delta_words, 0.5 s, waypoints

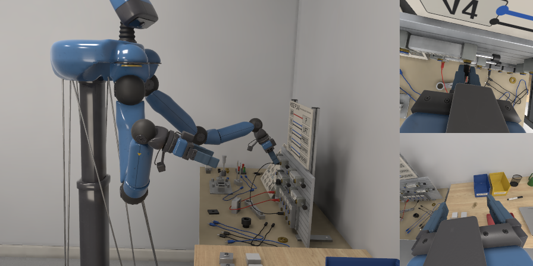R 44 287 1205, 92 37 12, 13 0 -99, 94. L 418 497 2075, 53 85 0, 0 0 -100, 14. Base. Camera 785, 1 17 99, 100 -3 0

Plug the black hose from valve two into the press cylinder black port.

R right 4 down 1 tipaway 0 L right 14 up 2 away 1 tipright 1 close 14 B500500499
